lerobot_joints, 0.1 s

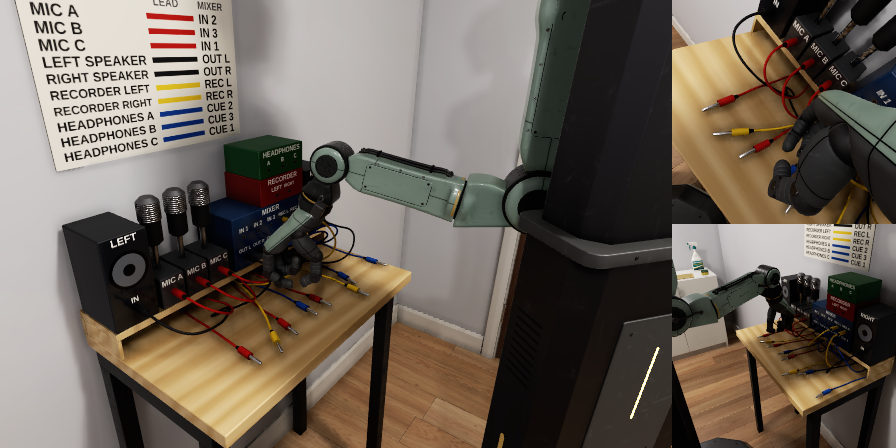R joints -56 -8 108 4 -78 -3, 268 333 86, -17 -20 -96, 49 83 -26, 5, tips 23 39 129, 24 74 131, 8 52 90, -13 48 80. Torso joints 789. Base. Camera -464 469 539, 88 -25 -39, -27 -96 2
{"j1.pos": -55.5, "j2.pos": -7.8, "j3.pos": 108.0, "j4.pos": 3.6, "j5.pos": -78.5, "j6.pos": -3.1, "grip.pos": 4, "thumb_x.pos": 22.6, "thumb_y.pos": 38.9, "thumb_z.pos": 129.2, "index_x.pos": 23.7, "index_y.pos": 73.7, "index_z.pos": 130.8, "middle_x.pos": 8.1, "middle_y.pos": 52.3, "middle_z.pos": 89.5, "ring_x.pos": -13.5, "ring_y.pos": 48.2, "ring_z.pos": 79.7, "t1.pos": 789.4, "forward.pos": 0.0, "left.pos": 0.0, "turn_left.pos": 0.0}

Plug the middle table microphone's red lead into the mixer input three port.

{"j1.pos": -53.2, "j2.pos": -7.8, "j3.pos": 105.1, "j4.pos": 11.0, "j5.pos": -73.0, "j6.pos": -21.6, "grip.pos": 4, "thumb_x.pos": 22.5, "thumb_y.pos": 39.0, "thumb_z.pos": 129.2, "index_x.pos": 23.6, "index_y.pos": 74.2, "index_z.pos": 130.7, "middle_x.pos": 8.1, "middle_y.pos": 52.1, "middle_z.pos": 90.1, "ring_x.pos": -13.5, "ring_y.pos": 48.1, "ring_z.pos": 79.2, "t1.pos": 789.4, "forward.pos": 0.0, "left.pos": 0.0, "turn_left.pos": 0.0}
